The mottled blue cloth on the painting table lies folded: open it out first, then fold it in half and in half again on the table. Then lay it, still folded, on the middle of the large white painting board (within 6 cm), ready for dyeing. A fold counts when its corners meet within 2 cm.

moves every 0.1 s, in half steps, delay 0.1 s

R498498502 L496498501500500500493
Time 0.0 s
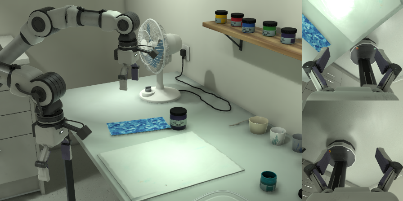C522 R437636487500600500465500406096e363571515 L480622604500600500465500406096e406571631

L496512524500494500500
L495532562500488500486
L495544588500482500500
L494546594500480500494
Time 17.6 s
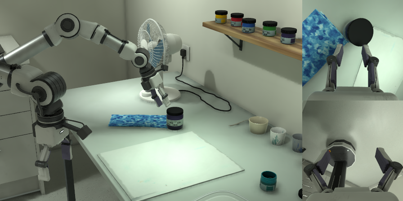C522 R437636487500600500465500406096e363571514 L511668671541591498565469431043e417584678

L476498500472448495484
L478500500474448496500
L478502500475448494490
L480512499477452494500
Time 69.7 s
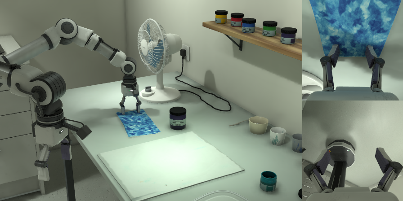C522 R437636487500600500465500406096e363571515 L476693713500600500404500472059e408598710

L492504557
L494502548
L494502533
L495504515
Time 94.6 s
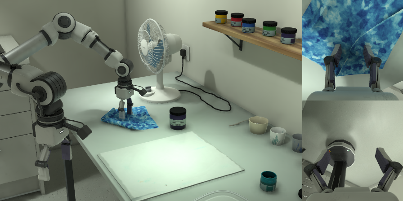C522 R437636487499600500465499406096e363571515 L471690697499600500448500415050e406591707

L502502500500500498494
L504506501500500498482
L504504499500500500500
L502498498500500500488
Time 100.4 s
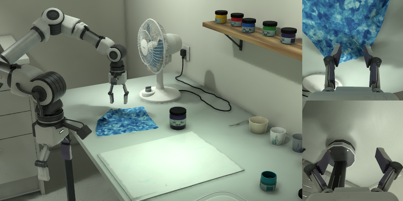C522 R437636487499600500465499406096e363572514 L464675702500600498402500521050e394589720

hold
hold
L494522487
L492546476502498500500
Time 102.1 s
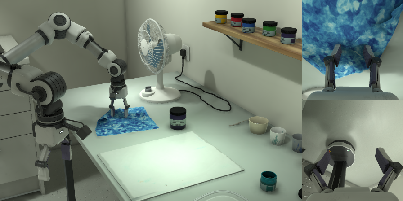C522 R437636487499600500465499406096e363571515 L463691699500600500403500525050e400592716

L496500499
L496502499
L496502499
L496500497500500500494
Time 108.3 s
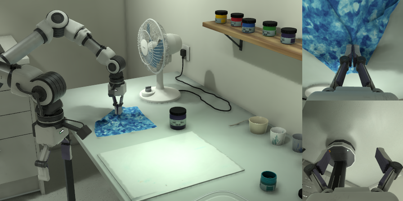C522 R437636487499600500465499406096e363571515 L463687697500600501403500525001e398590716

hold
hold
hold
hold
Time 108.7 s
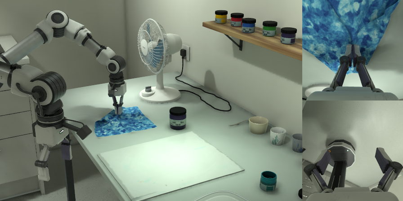C522 R437636487499600500465499406096e363571515 L463687697500600501403500525001e398590716

hold
hold
hold
hold
hold
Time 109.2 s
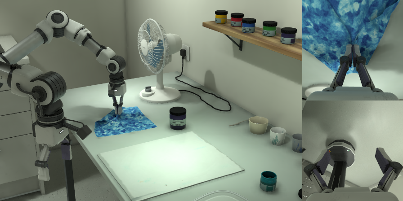C522 R437636487499600500465499406096e363571515 L463687697500600501403500525001e398590716

hold
hold
hold
hold
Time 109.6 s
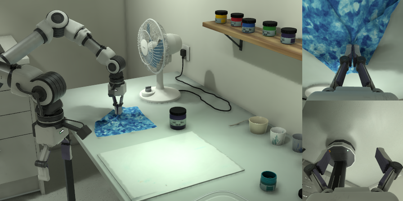C522 R437636487499600500465499406096e363571515 L463687697500600501403500525001e398590717

hold
hold
hold
hold
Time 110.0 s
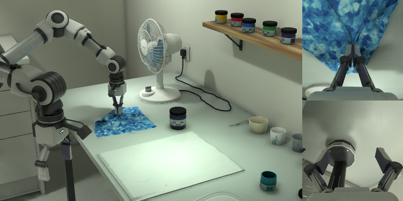C522 R437636487499600500465499406096e363571515 L463687697500600501403500525001e398590716

hold
hold
hold
hold
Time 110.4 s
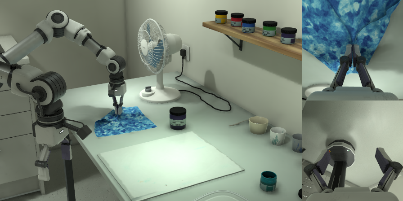C522 R437636487499600500465499406096e363571515 L463687697500600501403500525001e398590716

hold
hold
hold
hold
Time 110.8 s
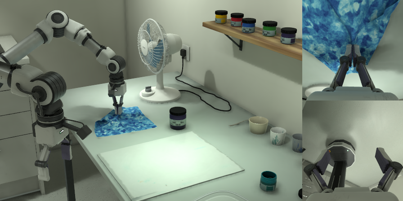C522 R437636487499600500465499406096e363571515 L463687697500600501403500525001e398590716

hold
hold
hold
hold
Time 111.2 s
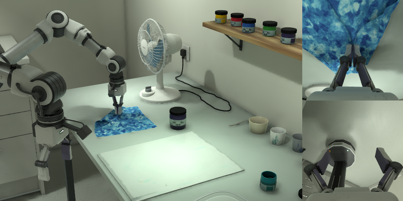C522 R437636487499600500465499406096e363571515 L463687697500600501403500525001e398590717

hold
hold
hold
hold
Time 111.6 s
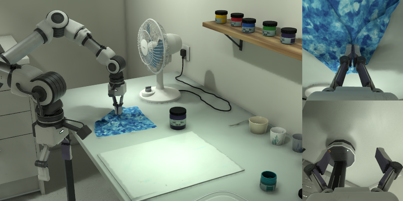C522 R437636487499600500465499406096e363571515 L463687697500600501403500525001e398590716

hold
hold
hold
hold
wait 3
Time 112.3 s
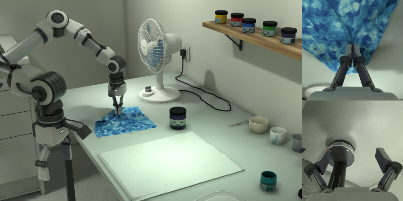C522 R437636487499600500465499406096e363571515 L463687697500600501403500525001e398590716

hold
hold
hold
hold
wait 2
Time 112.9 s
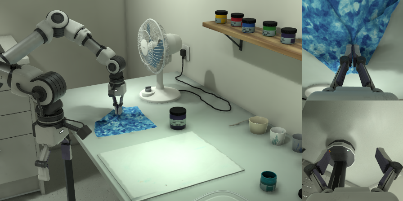C522 R437636487499600500465499406096e363571515 L463687697500600501403500525001e398590716

hold
hold
hold
hold
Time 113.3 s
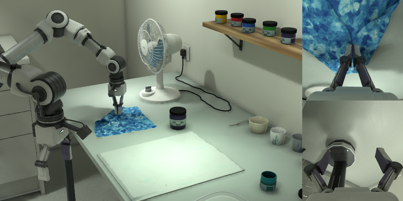C522 R437636487499600500465499406096e363571515 L463687697500600501403500525001e398590716

hold
hold
hold
hold
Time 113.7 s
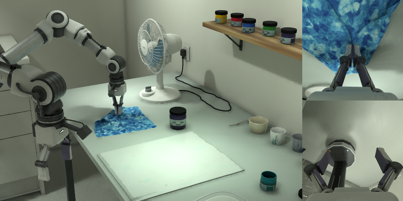C522 R437636487499600500465499406096e363571515 L463687697500600501403500525001e398590716

hold
hold
hold
hold
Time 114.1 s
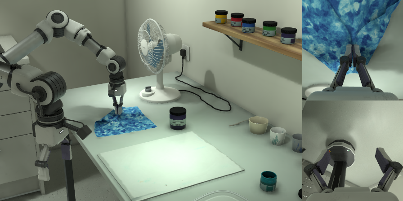C522 R437636487499600500465499406096e363571515 L463687697500600501403500525001e398590716

hold
hold
hold
hold
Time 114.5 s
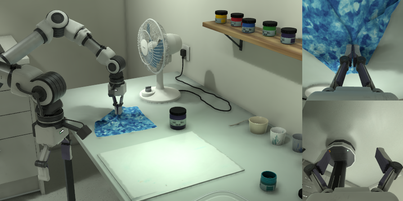C522 R437636487499600500465499406096e363571515 L463687697500600501403500525001e398590717

hold
hold
hold
hold
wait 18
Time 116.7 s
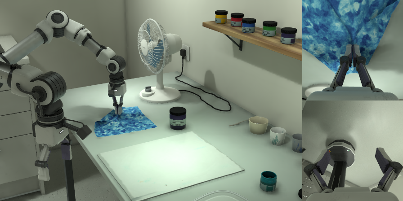C522 R437636487499600500465499406096e363571515 L463687697500600501403500525001e398590716

hold
hold
hold
hold
hold
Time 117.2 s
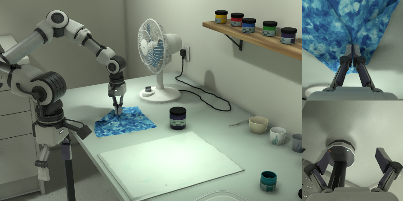C522 R437636487499600500465499406096e363571515 L463687697500600501403500525001e398590716

hold
hold
hold
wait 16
L470480507505504509500
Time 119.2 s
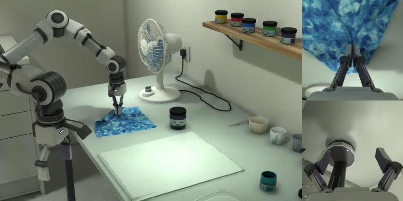C522 R437636487499600500465499406096e363571515 L463687697500600501403500525001e398590716

L443464514511508518500
L424464519516512523500
L415474522519514528500
L413492523521514530500
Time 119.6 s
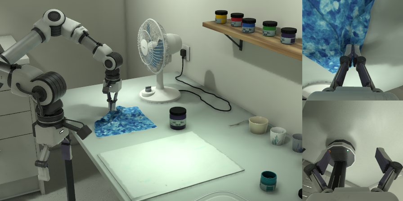C522 R437636487499600500465499406096e363571515 L453682700490599507405489529001e393590721

L415508524521512530500
L421522523519512528500
L429528522516510525500
L436530517513508520500
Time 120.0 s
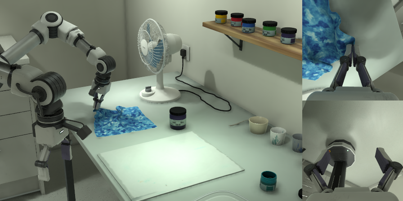C522 R437636487499600500465499406096e363572514 L438682704475594521412469534001e390594725

L449528513510506514500
L468516509
L485504503
hold
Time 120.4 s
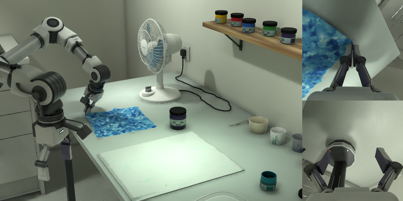C522 R437636487499600500465499406096e363572514 L426689707465589530418455536001e389600729

hold
hold
hold
hold
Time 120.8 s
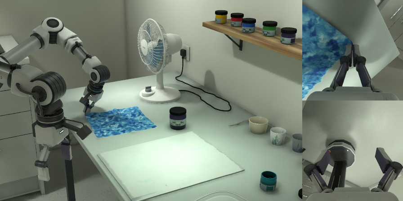C522 R437636487499600500465499406096e363572514 L426689707464588530418455536001e389600729

hold
hold
hold
hold
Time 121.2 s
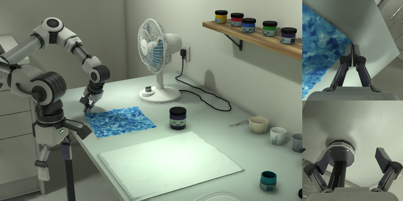C522 R437636487499600500465499406096e363572514 L426689707464588530418455536001e389600729

hold
hold
hold
hold
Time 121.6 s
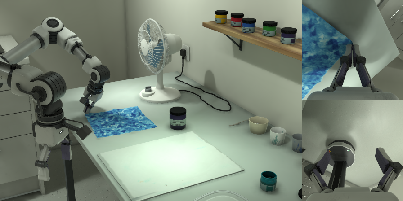C522 R437636487499600500465499406096e363572514 L426689707464588530418455536001e389600729

hold
hold
hold
hold
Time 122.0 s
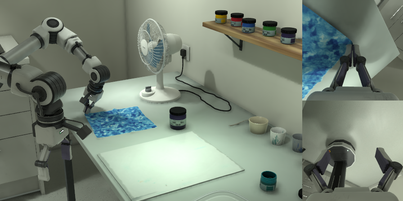C522 R437636487499600500465499406096e363572515 L426689707464588530418455536001e389600729

hold
hold
hold
hold
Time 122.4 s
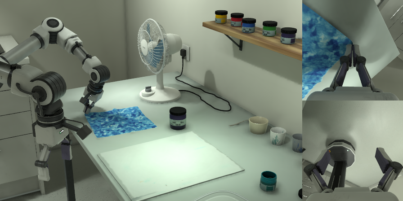C522 R437636487499600500465499406096e363572515 L426689707464588530418455536001e389600729

hold
hold
hold
hold
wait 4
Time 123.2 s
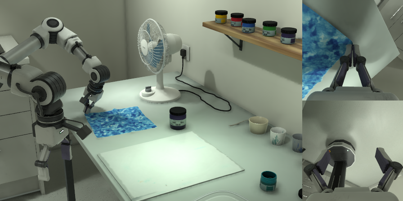C522 R437636487499600500465499406096e363572514 L426689707464588530418455536001e389600729

hold
hold
hold
hold
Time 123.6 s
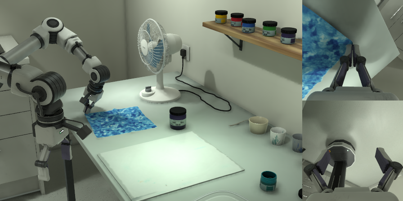C522 R437636487499600500465499406096e363572514 L426689707464588530418455536001e389600729

hold
hold
hold
L496498501500500500510
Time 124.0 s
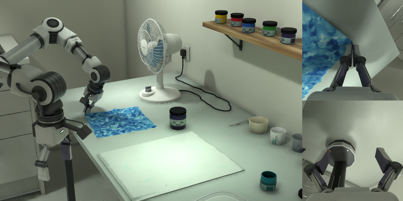C522 R437636487499600500465499406096e363572514 L426689707464588530418455536001e389600729

L494498501500500500519
hold
L491496503
L478494508
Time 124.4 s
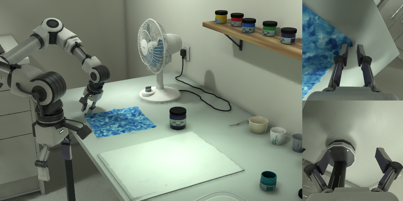C522 R437636487499600500465499406096e363572515 L425689707464588530418455536020e389601730

L467488515
L476468510
L495450505500502500500
L532456504490520496500
